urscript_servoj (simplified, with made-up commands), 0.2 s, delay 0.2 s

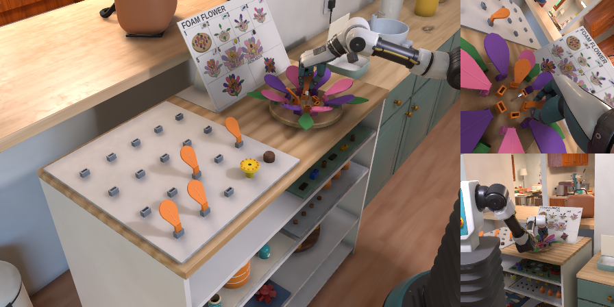R joints 25 17 82 17 -60 -12, 599 -355 69, 16 -12 -98, 98 13 15, 4, tips 15 33 124, 16 58 126, 7 45 63, -10 43 56, -22 42 50. Torso joints 397. Base. Camera 614 987 774, 14 -79 -59, -99 -16 -2
servoj([0.4293, 0.2908, 1.4359, 0.2897, -1.0546, -0.2076])
rq_move(245)
set_thumb([0.015, 0.033, 0.124])
set_index([0.016, 0.058, 0.126])
set_middle([0.007, 0.045, 0.063])
set_ring([-0.010, 0.043, 0.056])
set_little([-0.022, 0.042, 0.050])
set_torso([0.397])
set_base([0.000, 0.000, 0.0000])

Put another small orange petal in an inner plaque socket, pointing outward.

servoj([0.4393, 0.2873, 1.4206, 0.2931, -1.0617, -0.2097])
rq_move(255)
set_thumb([0.017, 0.050, 0.118])
set_index([0.019, 0.039, 0.118])
set_middle([0.007, 0.044, 0.063])
set_ring([-0.010, 0.044, 0.055])
